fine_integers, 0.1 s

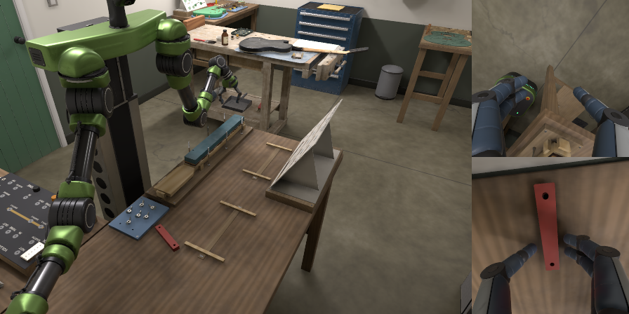R 495 -784 880, 0 0 -100, -100 0 0, 42, tips 0 -30 145, 12 28 146, -12 29 146. L 78 699 929, 0 0 -100, 87 50 0, 71, tips 0 45 145, 12 -43 146, -12 -44 146. Base. Camera 967 -877 1787, -39 72 -57, 88 48 2
49474,-78404,87994,22216,-22207,-52,4157,0,-2989,14534,1151,2849,14634,-1152,2908,14638,7848,69883,92870,-15714,-27150,-34,7145,0,4506,14542,1152,-4315,14619,-1151,-4382,14627,0,0,0

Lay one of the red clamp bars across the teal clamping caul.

49472,-78438,87880,22217,-22203,-44,3944,0,-2789,14534,1151,2649,14634,-1151,2708,14638,7849,69892,92860,-15709,-27143,-30,7142,0,4558,14489,1151,-4349,14620,-1151,-4344,14622,1,4,0
